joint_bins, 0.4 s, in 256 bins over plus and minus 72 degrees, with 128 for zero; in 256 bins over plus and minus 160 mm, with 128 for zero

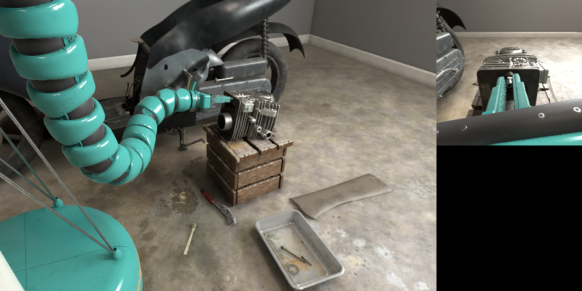R joints -15 2 6 26 -54 -22 -132, 696 -296 434, 75 -63 -19, -60 -78 21, 13. Torso joints 230. Camera -267 -632 884, 79 30 -54, 35 -94 0

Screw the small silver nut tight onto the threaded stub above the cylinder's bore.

133 128 122 128 121 130 151 19 128
